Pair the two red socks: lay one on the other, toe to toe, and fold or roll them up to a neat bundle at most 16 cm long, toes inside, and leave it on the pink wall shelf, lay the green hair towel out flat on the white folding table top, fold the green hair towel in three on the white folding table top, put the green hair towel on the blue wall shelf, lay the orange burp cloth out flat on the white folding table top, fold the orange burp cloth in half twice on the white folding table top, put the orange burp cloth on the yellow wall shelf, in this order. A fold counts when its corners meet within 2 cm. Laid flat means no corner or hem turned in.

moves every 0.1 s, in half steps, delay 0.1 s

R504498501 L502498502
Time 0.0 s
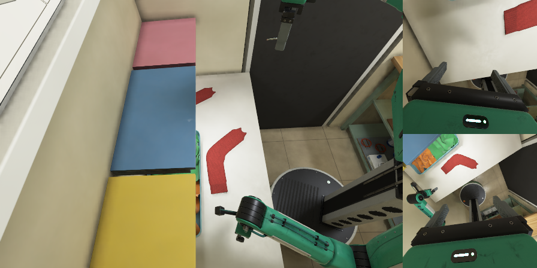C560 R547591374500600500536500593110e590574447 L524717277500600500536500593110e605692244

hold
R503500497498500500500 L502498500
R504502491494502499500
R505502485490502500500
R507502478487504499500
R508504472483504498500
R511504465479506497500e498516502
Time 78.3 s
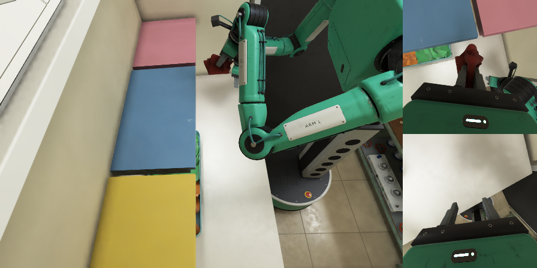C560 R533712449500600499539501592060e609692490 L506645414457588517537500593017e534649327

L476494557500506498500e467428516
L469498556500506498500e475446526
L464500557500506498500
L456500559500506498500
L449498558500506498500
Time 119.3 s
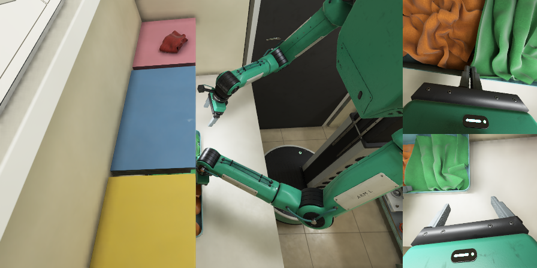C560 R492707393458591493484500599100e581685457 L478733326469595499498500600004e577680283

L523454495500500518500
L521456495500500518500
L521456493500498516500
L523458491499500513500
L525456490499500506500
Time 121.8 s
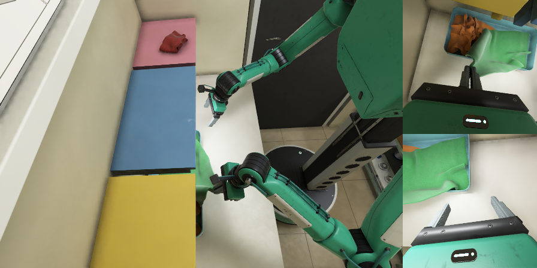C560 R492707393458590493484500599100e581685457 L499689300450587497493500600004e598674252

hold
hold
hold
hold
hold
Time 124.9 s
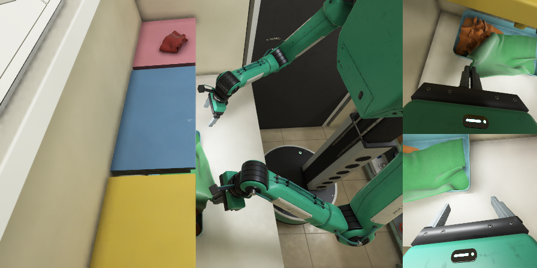C560 R492707393458590493484500599100e581685457 L498689291451587491488503599004e603687271

L498500464494492499500
L498502466494492499500
L498502466494492501500
L498500464496494501500
L498500464496494499500
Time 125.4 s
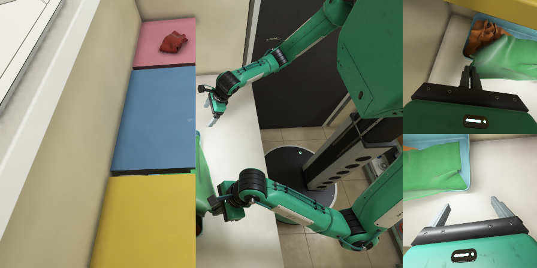C560 R492707393458590493484500599100e581685457 L497690282452586484482508598004e603686268

L498500464494494499500
L499500467494494499500
L500500480
L501498494498496500500
hold
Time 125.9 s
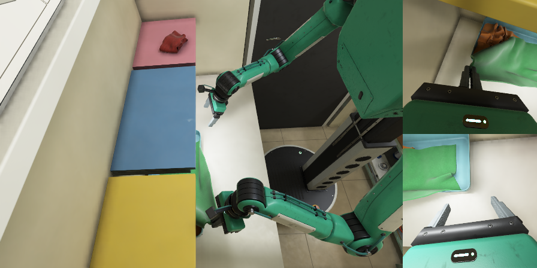C560 R492707393458590493484500599100e581685457 L496691273453586479478512597004e603684265

hold
hold
hold
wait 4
R492510483498500500487
R480524466498498500475
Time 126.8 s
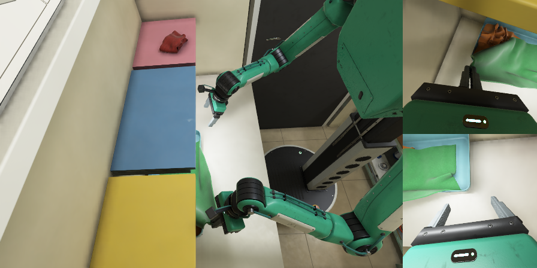C560 R492707393458590493484500599100e581685457 L496691273453586478477512597004e603684265

R474532457498498500500 L502498500500500500500
R474532459498500502488
R478534464497500503500
R479536470496498501487
R478538474
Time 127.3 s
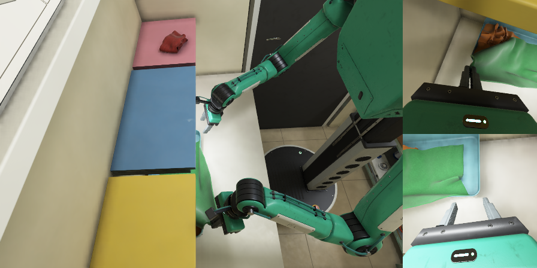C560 R486715383457590492484501599063e578685448 L496691273453586479477512597004e603684265

R476540477498498500494
R475544479497498495500
R474548483497498488494
R477548487497500484500
R481546490498500484500
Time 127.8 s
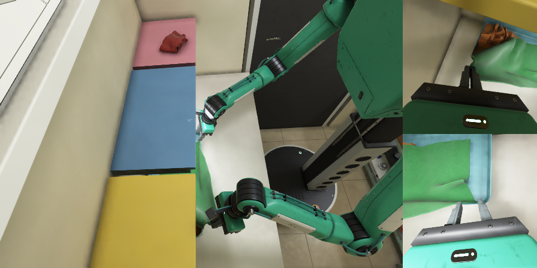C560 R479727377462592489482504598038e573683441 L496691273453586479477512597004e603684265

R489538494498498484500
R492530500500498484500
R496524501500500484500
R498520500500500484500
R500518502501500485500
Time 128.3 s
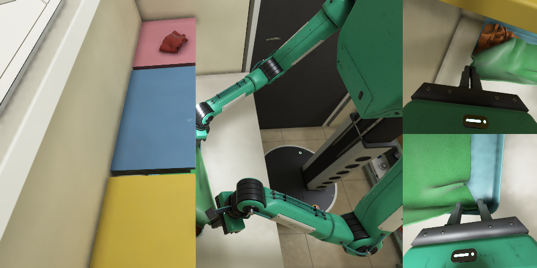C560 R475737375476596489482507598038e566679433 L496691273453586479477512597004e603684265

R500514502501500485500
R503514503
R502510502
R504512501
R502508502
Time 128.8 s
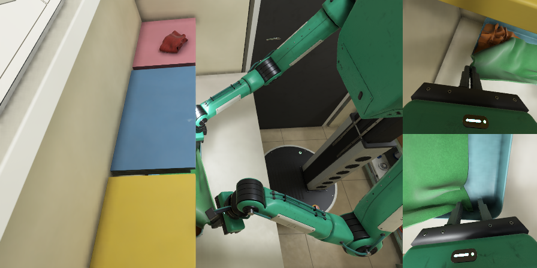C560 R475741375486598489483508598038e562676429 L496691273453586479477512597004e603684265

hold
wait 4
R503498503
hold
hold
hold
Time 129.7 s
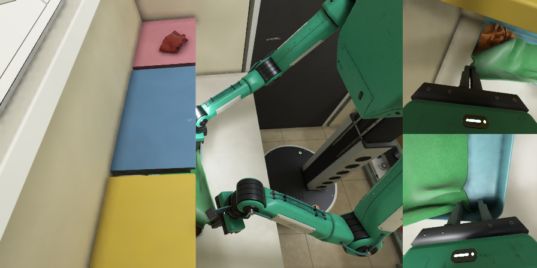C560 R475742375485598489483508598038e563676429 L496691273453586479477512597004e603684265

R503502503
R503504503
hold
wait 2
R502500500500500500495
R502500498500500500491 L503498503
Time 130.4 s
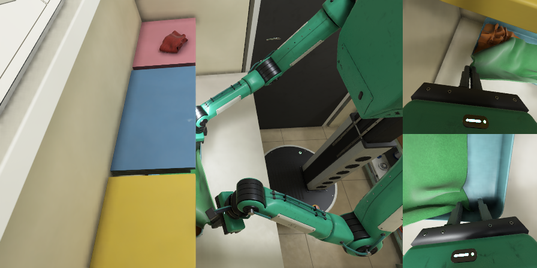C560 R475743375485598489483508598038e563676429 L496691273453586479477512597004e603684265

R503500497 L503498505
R503502497500500500495 L503498505
hold
R502502498500500500496 L503500503
R503502497 L501500506
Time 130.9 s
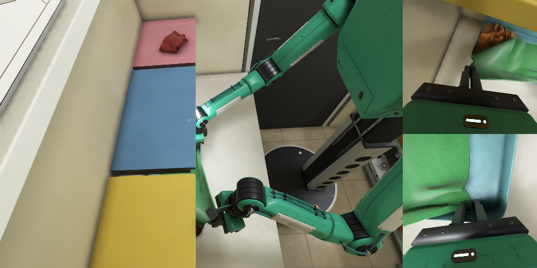C560 R475743374486598488483509598021e563676428 L496691274453586479477512597004e603684265

R503502497502500500495
R503502497 L501498506
R502502498500500500495
R503502497 L503500505
R504502499500500500497 L501498506
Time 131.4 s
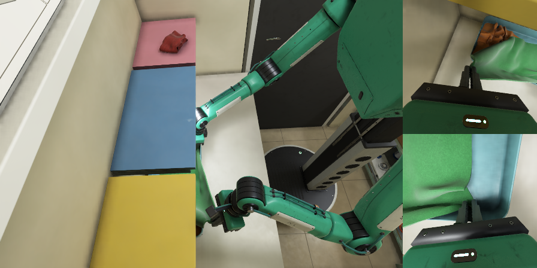C560 R475743373486598489483509598011e562676427 L496692274453586479477512597004e603685266

R503502497 L501498506
R502502498 L501498506
L503500505
R502500500 L503500505
R502498500 L503500505
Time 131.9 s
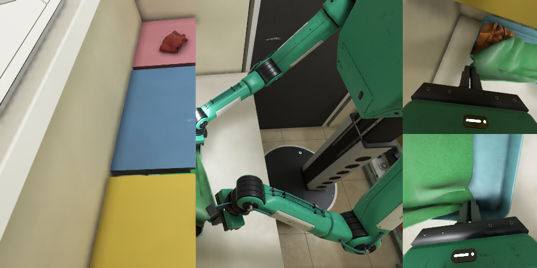C560 R475743372486598489483509598007e562675427 L496692275453586479477512597004e603685266

R502494500500500502500 L502498508
R502490500501500506500 L502498508
R504484499500500510495e505506515 L504498507
R504478501501500514500 L508498507
R505472503501500514500 L508498507
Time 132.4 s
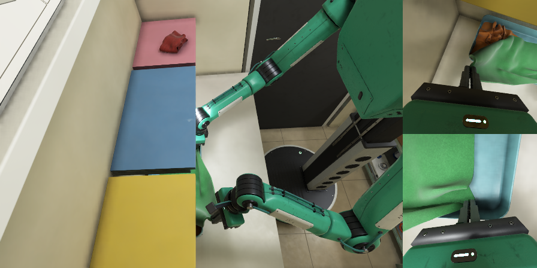C560 R475741372481598490483507598000e563676428 L496692277453586479477512597004e603685267

R506466501501500514500 L508498507
R506464501501500512500 L507498505
R504476501 L505498503
hold
hold
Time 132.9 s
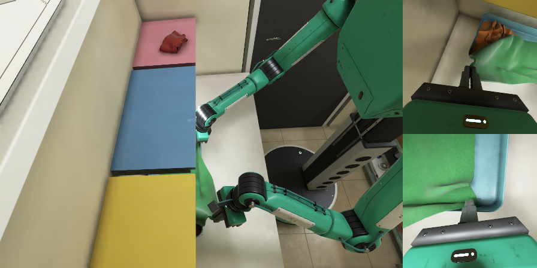C560 R476734372472596490482505598000e567679433 L498692278453586479477512597004e604686267

hold
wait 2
R502496502 L503498503
L503498503
hold
L503496503
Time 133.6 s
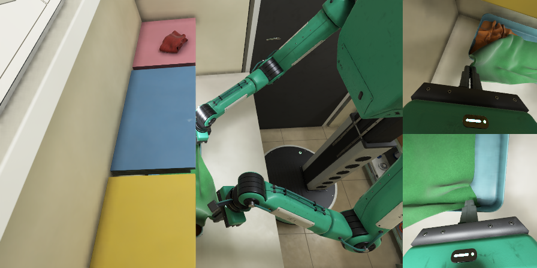C560 R476734372472596490482505598000e566679433 L497693278453586479477512597004e604686267

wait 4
R499506506499500496514
R498514511498500490527
R497518513499500488500
R498518511499500488521 L502498502
R500518510499500488500
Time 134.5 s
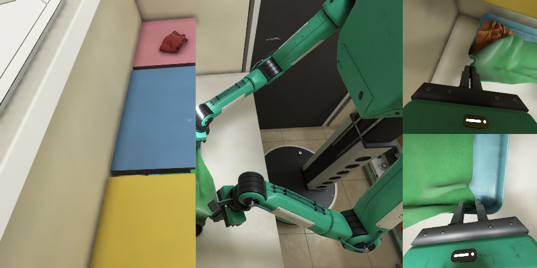C560 R475736373478597490482506598027e565678432 L498692278453586479477512597004e604686267

R500516508497500488500
R501514506498500492500
R503514503
R504512501
R504510501
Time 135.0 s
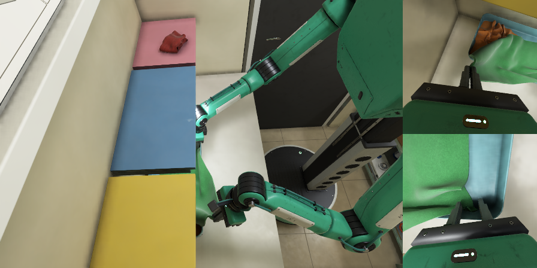C560 R475741375486598489483508598040e562676430 L498693278453586479477512597004e604686267

R502510502
R502510502
R502506502
hold
hold
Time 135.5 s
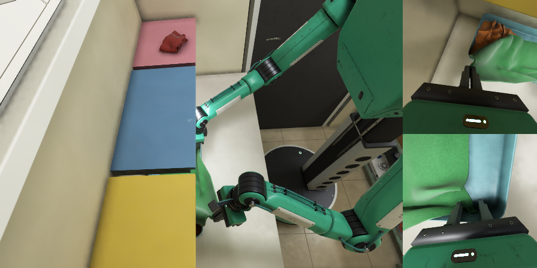C560 R475743374485598489483509598040e562676429 L498692278453586479477512597004e604686267

R502504502500500500496
R504504499500500500492
R504504499500500500500
R504504499500500500496
hold
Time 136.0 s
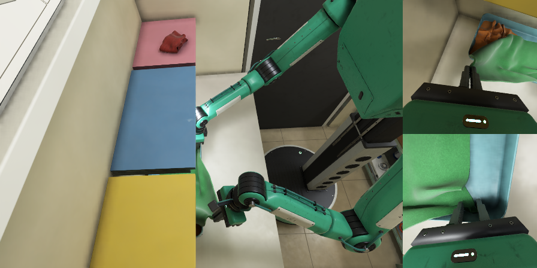C560 R475743374486598488483509598028e562676429 L498693278453586479477512597004e604686267

R502504502498500498494
R504504499
R502504502500500500495
R504504499500500500500
R504506501498500500495
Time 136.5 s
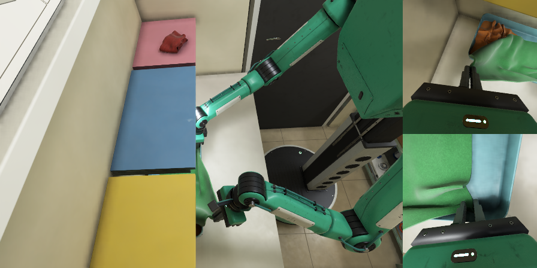C560 R475743373486598487482510598019e562675428 L498693278453586479477512597004e604686267

R504506501
R504504501500500500495
R504504501500500498500
R504506501500500498496
R504504501
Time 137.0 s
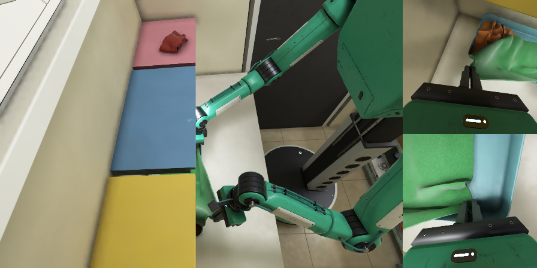C560 R475743372486598485482512598008e562676428 L498693278453586479477512597004e604686267

hold
R504504501
hold
hold
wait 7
R503492503501500506500 L502496502
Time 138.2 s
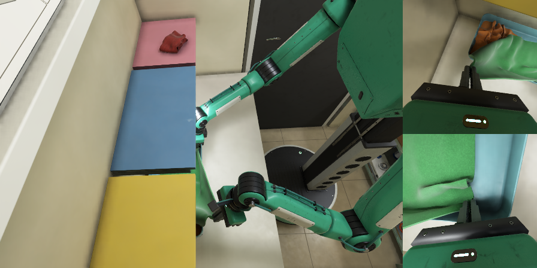C560 R475743372486598485482512598007e562675428 L498693278453586479477512597004e604686267

R505480503501502514500 L502492502
R507472505502502518500 L502490502
R507466505502502518495 L502488502
R507462505502502516500 L502488502
R510460506502502516500 L502488502
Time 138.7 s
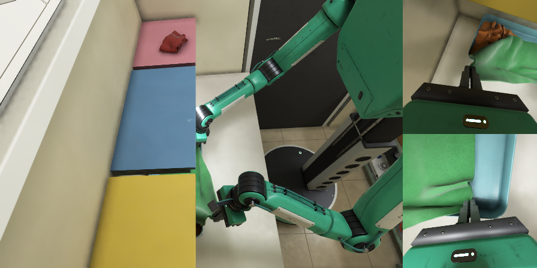C560 R476738372476596487482509598005e566679432 L498691278453586479477512597004e604685267

R514456507502502516500 L503486503500502502500
R517454511502504516500 L503484503501504504500
R523450511502504516500 L503482503501504504500
R530450514502504516500e524512534 L503482505501504504500
R531448518502504516500 L502480508503504503500
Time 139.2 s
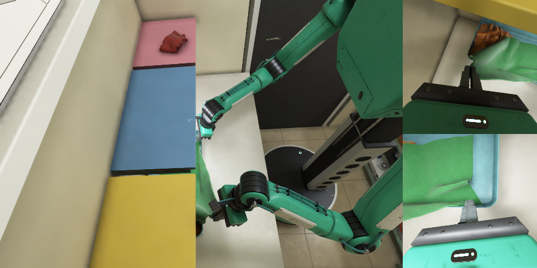C560 R479727374462592489484505599000e573683439 L498688278451585480479511597004e604685266

R529448520502504516500 L502480508503504503500
R527446521501504512500 L502480508501504504500
R526444523500504510500 L502482510501506504500
R522440526500504508500 L503482514503506505500
R523440530501504506500 L503482516503504505500
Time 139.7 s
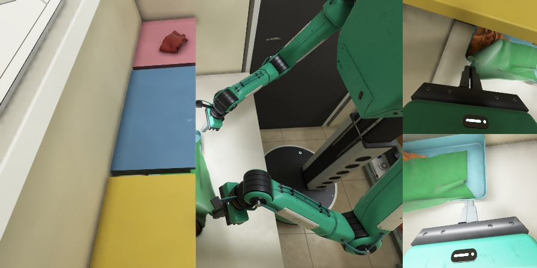C560 R486713379450586491487502599000e579686447 L498684280448584484483508598004e603685266

R521440532501504506500 L504482520501504504500
R522440534502504508500 L505480523501504504500
R522442536502504508500 L506480525503506503500
R522444536501504506500 L506482525503506505500
R523448538501504506500 L506484525
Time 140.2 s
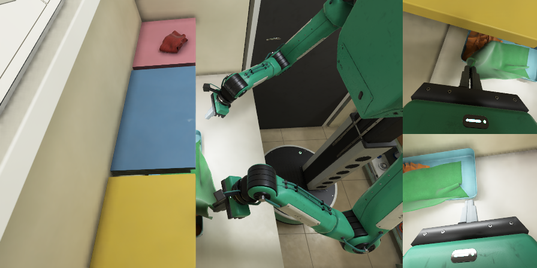C560 R492697387444583494490501599000e581686454 L498679284444582488487506599004e603685267

R525452538501504506500 L506486525501504504500
R523456538501504506500e505494530 L506486527503506503500
R520460536499504504500 L508486529503506503500
R520462536 L511486530503506503500
R522464536500502502500 L513486530501504504500
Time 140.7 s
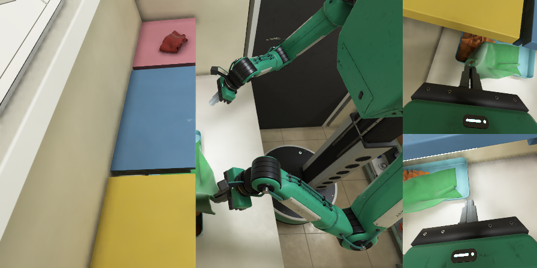C560 R497685396440580496493500600000e583685461 L499676291441580492491503600004e602686269

R521464538501502504500 L517488531503504503500
R521466538501504504500 L520488533503504503500
R523468538501504504500 L522488534503506503500
R523468538 L524488536501504504500
R523472538499502504500 L525488538501504504500
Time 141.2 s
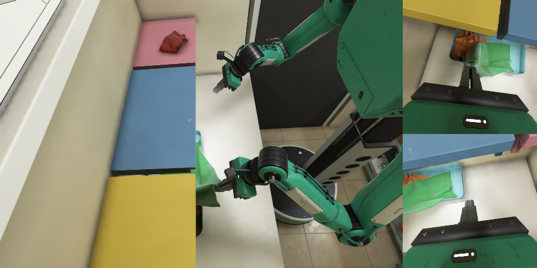C560 R502677406438578498496500600000e586684468 L503673299438579495494502600004e603687271

R522474542 L525488538503504503500
R522478542500502502500 L527490539503506503500
R519480539500502502500 L527492537
R513486524500502502500 L518494525500504502500
hold
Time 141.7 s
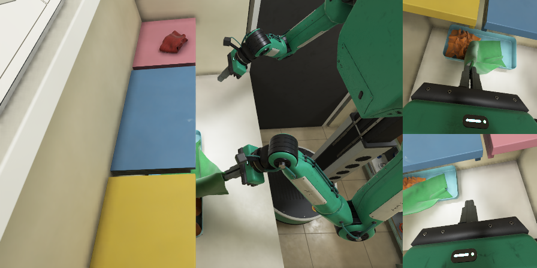C560 R507671416436577498497500600000e590682475 L509671309436577498498500600004e606689275

hold
hold
hold
hold
R504500499 L504498499
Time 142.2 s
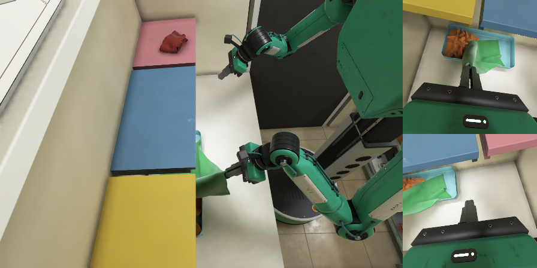C560 R507670417436577499498500600000e591682476 L509671310436577499499500600004e606689275

hold
hold
hold
hold
hold
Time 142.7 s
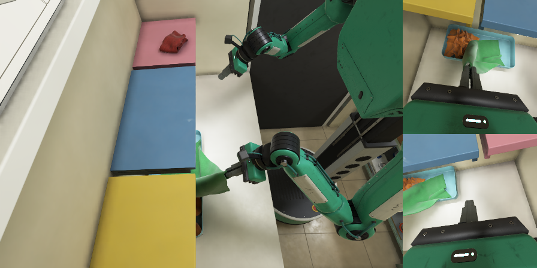C560 R508670417436577499498500600000e591682476 L510671310436577499499500600004e606689275

hold
hold
R502498500
hold
hold
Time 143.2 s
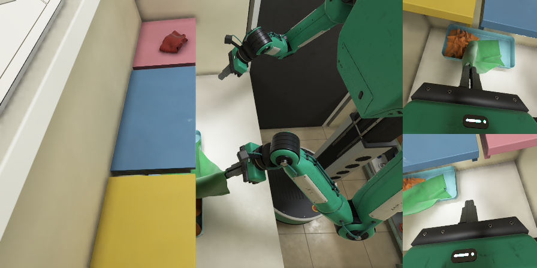C560 R508670417436577499498500600000e591682476 L510671310436577499499500600004e606689275

hold
hold
R506510499500494502514 L503480505501500504500
R510522498498488502512e526496525 L502462510501500506500
R514528497498486502500 L503452512500500508500
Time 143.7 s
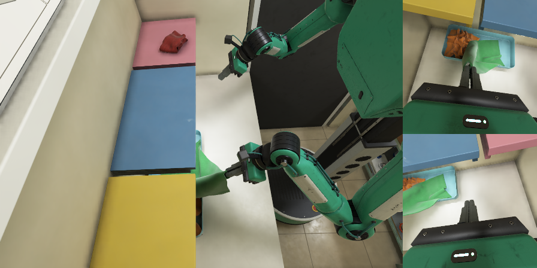C560 R508671417435576498496500600010e592682477 L510670310435576499498500600004e605689275

R512528499499486504506 L503452512500500508500
R512528497498486502500 L503452512499500506500
R511528495500486502511 L500452510501502506500
R511528495500484502500 L500452510502502508500
R512530497498484502506 L502452510500500508500
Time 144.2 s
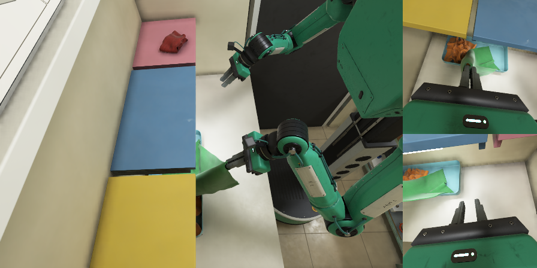C560 R510679416435575489484500599025e600681484 L509658313431572499498500600004e597688278

R514528497498486502500 L505452511500500508500
R514528497499486504506 L503452512500500508500
R513528495499486504500 L502454510500500508500
R511528495498486502506 L502452510500500508500
R511528495500486502500 L503452512502500508500
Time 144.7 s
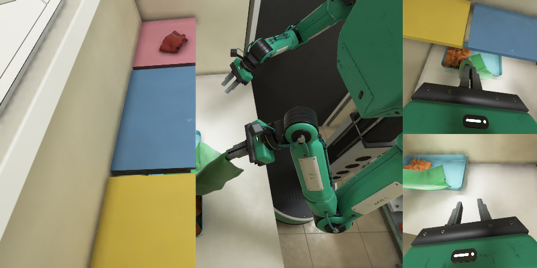C560 R513687415435573480471500596037e608679490 L509646316426567498498500600004e589685280

R511528495500486502506 L503452512501502506500
R512528497498484502500 L505452511499502506500
R512528497498484502506 L505452511500500508500
R512528497498486502500 L505454511500500508500
R513528495498486502506 L504454509500500508500
